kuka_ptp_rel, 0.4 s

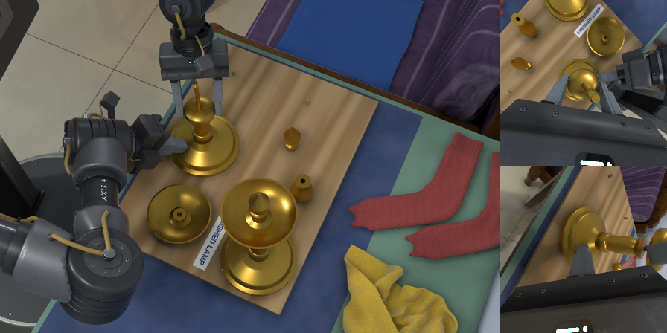R joints 75 5 -110 122 -50 -66 -129, 400 72 829, 51 51 -69, 50 48 72, 0. L joints 95 35 -99 130 -60 -11 -67, 435 106 925, 15 -39 -91, -94 -35 0, 55. Torso joints 706. Camera 710 -479 1983, -13 42 -90, 96 28 -1

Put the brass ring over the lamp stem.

L: PTP_REL {A1 -0.50, A2 0.17, A3 -0.15, A4 -0.20, A5 0.17, A6 -0.38, A7 -0.58}
L: GRIP(45.0)
